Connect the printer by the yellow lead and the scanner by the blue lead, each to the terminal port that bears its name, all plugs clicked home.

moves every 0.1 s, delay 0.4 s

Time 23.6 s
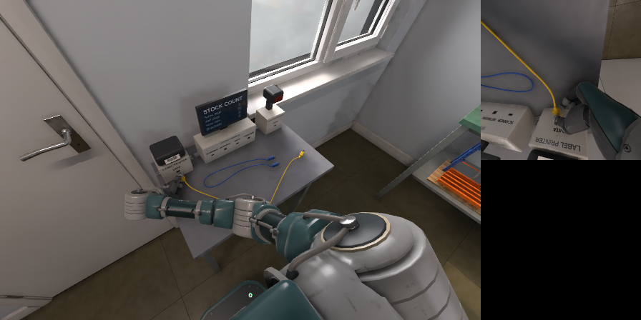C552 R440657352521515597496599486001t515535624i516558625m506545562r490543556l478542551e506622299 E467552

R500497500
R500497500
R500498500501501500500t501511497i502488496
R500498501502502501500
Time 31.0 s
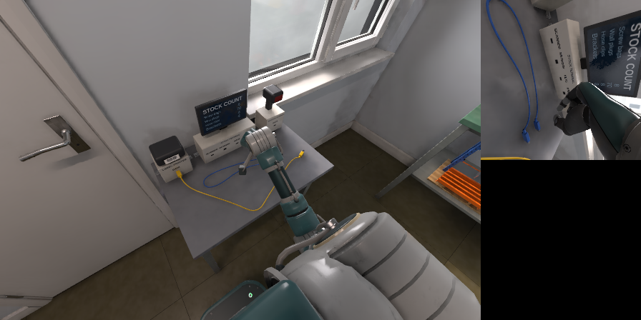C552 R518643378547582533430512570004t516533623i516560625m506543573r490540565l479539559e549632282 E467552

R522515508501513514500
R514513504501511512500
R506509500501509510500
R502504499501506506500
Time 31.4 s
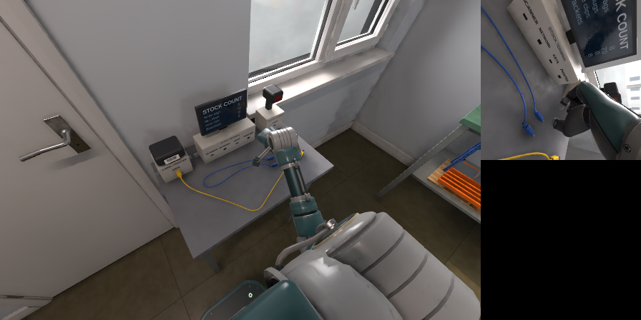C552 R530647384533591526444497583010t515529624i515564626m506543574r490541566l479539560e549633280 E467552

hold
hold
hold
R494503497503499493500
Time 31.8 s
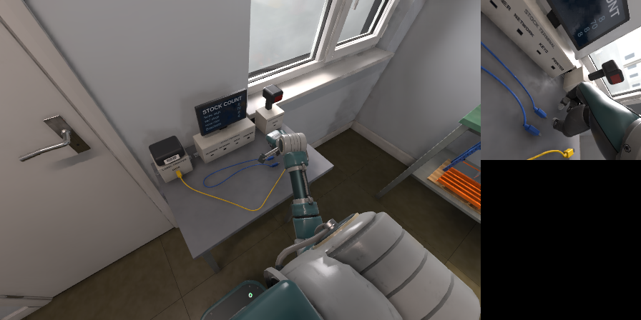C552 R535652386521595522459488590011t515528624i515564626m507543574r490541566l479539560e547634277 E467552

R490509495505499487500e500502490
R488514494506499485500e504502488
R489516495507499485500e502502488
R492517496507499485500e502501490
R494516497506499486500e504500493
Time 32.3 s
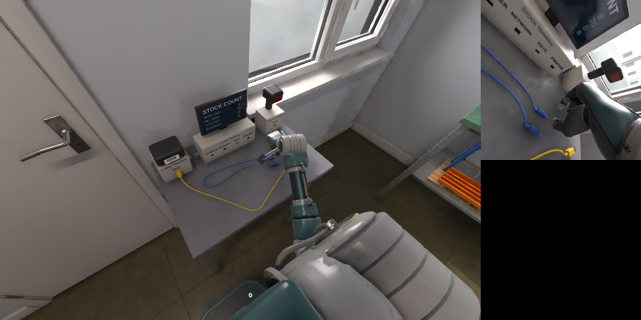C552 R535653386524594524459488590011t515528624i515564626m507543574r490541566l479539560e545635276 E467552

R497512498505499488500e502500496
R498509498504499491500
hold
hold
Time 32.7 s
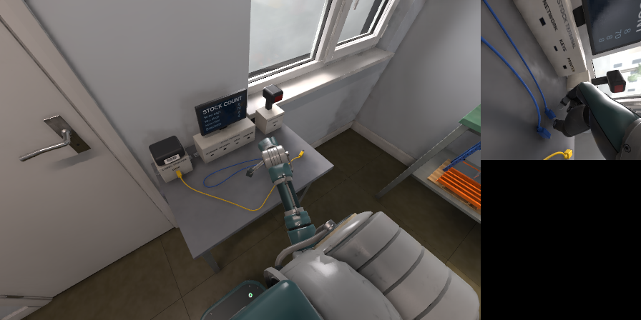C552 R531660384543584532455489589011t515528624i515564626m507543574r490541566l479539560e546635271 E467552

hold
Rt500505500i500494500
hold
Rt500505500i500494500
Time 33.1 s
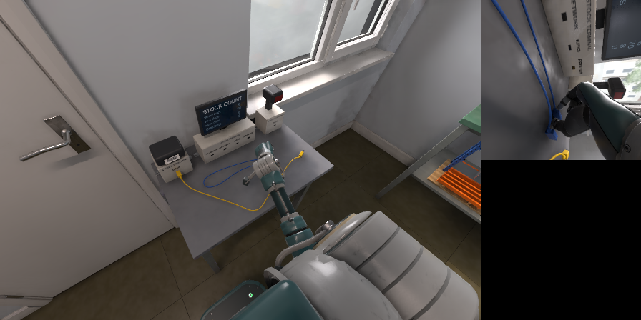C552 R531663384553576538453490587011t515529624i515564626m507543574r490541566l479539560e546636269 E467552

Rt500505500i501494500
Rt500505500i501494500
Rt500505500i501493500
R500499499500500499500t500506498i501493497
Rt502516493i503482492m500500498r500500497l500500498
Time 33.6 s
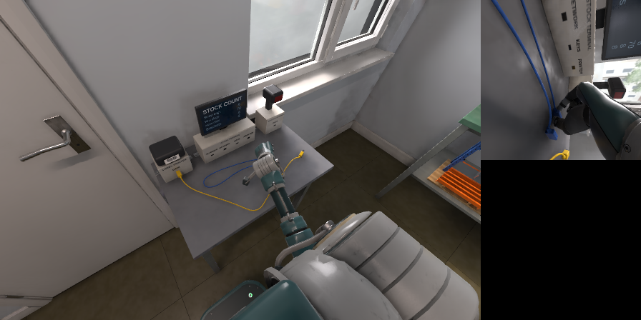C552 R531663384553576537453490587003t515533624i516559626m507543574r490541566l479539560e546636269 E467552

Rt503526488i505474486m500500497l501500497
Rt504528487i505474486m500500497r500500497
Rt504528488i505474487m500500497r500500497l501501497
Rm500500497
